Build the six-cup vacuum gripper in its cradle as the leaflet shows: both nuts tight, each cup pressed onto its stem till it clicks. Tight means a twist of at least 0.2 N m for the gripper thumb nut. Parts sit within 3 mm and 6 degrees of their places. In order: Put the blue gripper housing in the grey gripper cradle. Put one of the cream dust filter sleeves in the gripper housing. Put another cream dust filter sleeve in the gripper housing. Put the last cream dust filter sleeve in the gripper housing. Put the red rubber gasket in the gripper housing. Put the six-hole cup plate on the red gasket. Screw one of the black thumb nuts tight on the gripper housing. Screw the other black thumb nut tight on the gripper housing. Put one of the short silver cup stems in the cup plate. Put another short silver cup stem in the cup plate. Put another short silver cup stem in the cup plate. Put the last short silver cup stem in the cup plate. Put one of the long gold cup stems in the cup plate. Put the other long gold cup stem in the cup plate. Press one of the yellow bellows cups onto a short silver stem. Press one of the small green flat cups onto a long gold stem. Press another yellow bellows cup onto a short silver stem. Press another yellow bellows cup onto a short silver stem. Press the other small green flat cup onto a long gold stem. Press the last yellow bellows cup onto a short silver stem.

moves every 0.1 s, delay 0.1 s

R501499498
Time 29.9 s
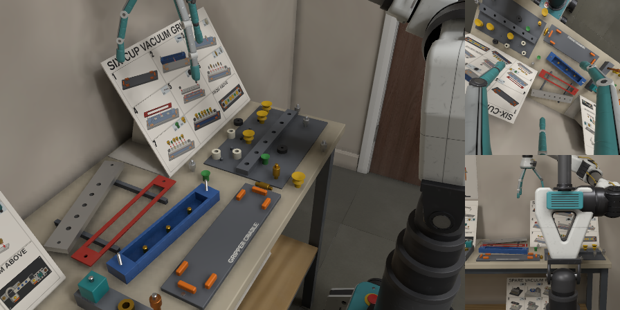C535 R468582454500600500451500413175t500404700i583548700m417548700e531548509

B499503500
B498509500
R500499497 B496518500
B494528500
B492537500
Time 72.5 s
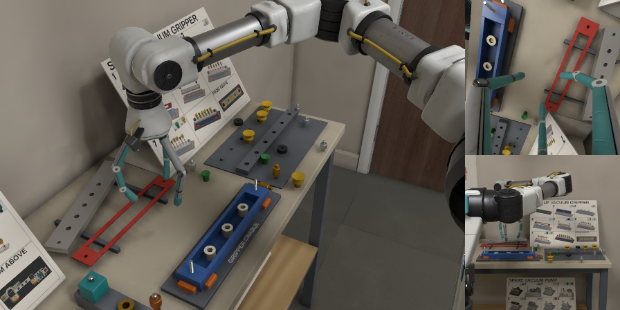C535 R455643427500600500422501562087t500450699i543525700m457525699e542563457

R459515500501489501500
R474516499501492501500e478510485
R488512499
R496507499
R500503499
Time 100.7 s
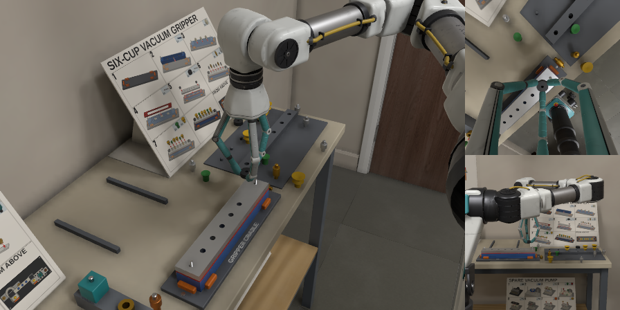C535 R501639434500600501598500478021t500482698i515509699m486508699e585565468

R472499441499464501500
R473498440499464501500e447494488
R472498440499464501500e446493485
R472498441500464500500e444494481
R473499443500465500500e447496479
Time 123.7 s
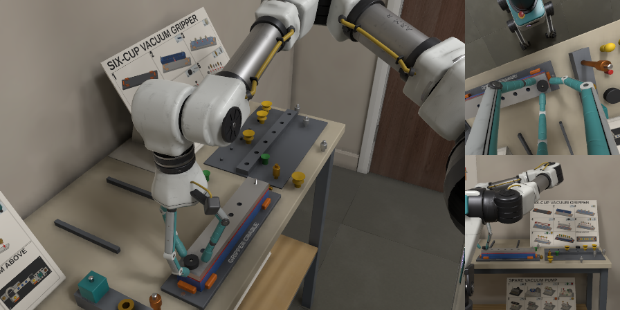C535 R477645384504600497408502462034t500477700i521512700m480512699e536553451

R500499499498433501500e500510503
R500499498497433502500
R500499498497432502500e501509503
R501499499498432502500
R500499499498433502500
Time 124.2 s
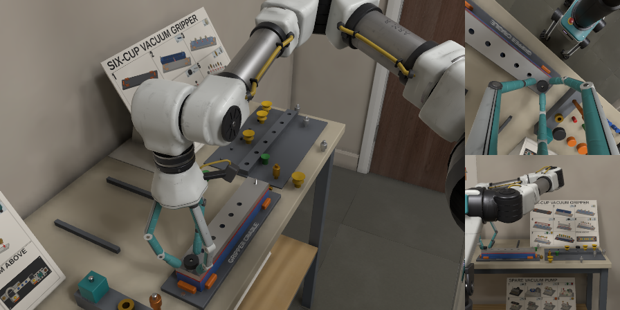C535 R477645385504600497487498401034t500477700i521512700m480512699e536557452

R500500498498433502500e501508503
R500499499497433502500
R501499498497432502500
R501499499497432502500e502509503
R501499499498433502500
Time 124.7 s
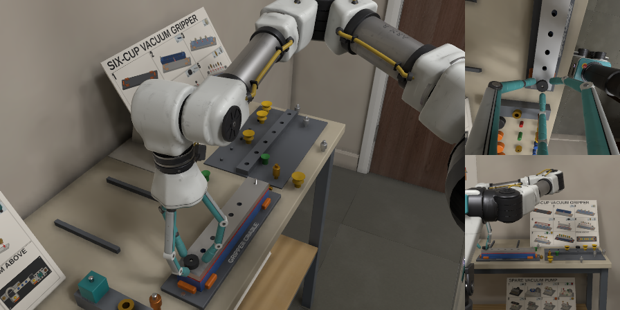C535 R477645384504600497572495431034t500477700i521512700m480512699e536560453

R500498499498433502500
R500499498497433502500e501508502
R500500499497433502500
R500499499497433502500
R501499499498436502500e501507502
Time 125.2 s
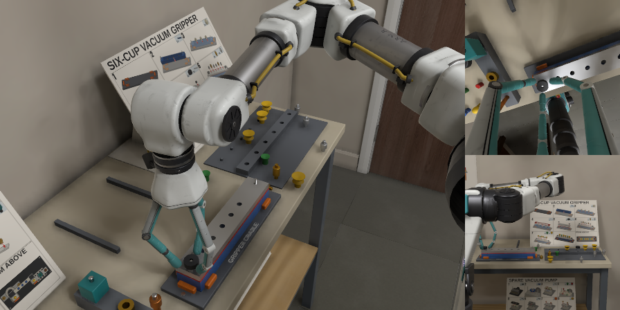C535 R477645384504600497593497538034t500477700i521512700m480512699e536564453

R501499499499455501500
hold
hold
hold
hold
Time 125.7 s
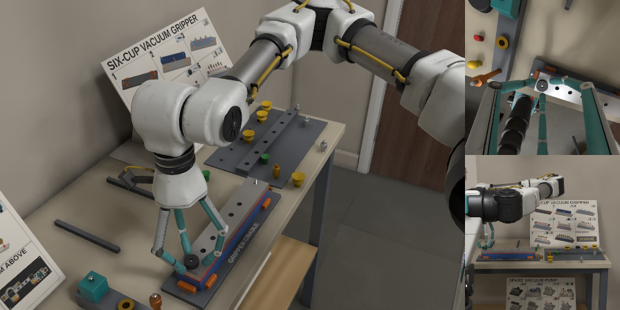C535 R477645385504600498563499577034t500477700i521512700m480512699e535565453

hold
hold
R500499498
R500500498
hold
hold
R500499499
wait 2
Rt500505500i495497500m504498500
R500499499500501500500
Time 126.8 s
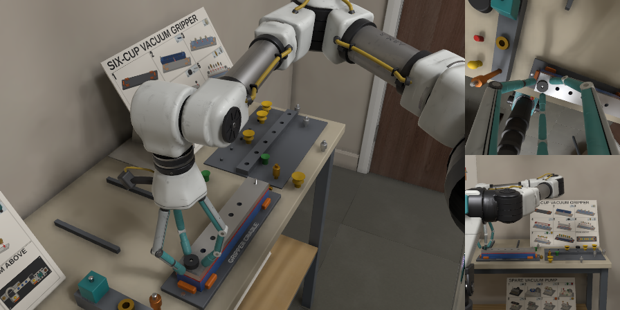C535 R477646384504600498564499577034t500477700i521512700m480512699e535565453

R500499499500504500500t500505500i495497500m504498500
R501499499500509500500t500505500i495497500m504498500
R501499498501528500500t500501500i495497500m504497500
R501499498502548499500t500503499i496498498m503498499e502495500
R500499499503561498500t500509497i487494495m509493496
